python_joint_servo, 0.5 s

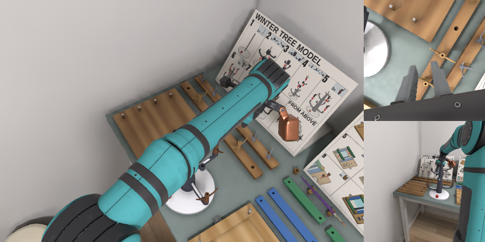R joints 42 7 96 17 85 64, 579 -374 125, 9 30 -95, 95 -31 -1, 23. Base. Camera 15 -215 925, 58 -1 -81, -2 -100 0
arm.servo_j([0.726, 0.123, 1.670, 0.292, 1.488, 1.119])
arm.gripper.move(0.023)
base.move(0.000, 0.000, 0.000)

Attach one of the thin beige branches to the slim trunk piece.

arm.servo_j([0.725, 0.236, 1.623, 0.358, 1.511, 0.961])
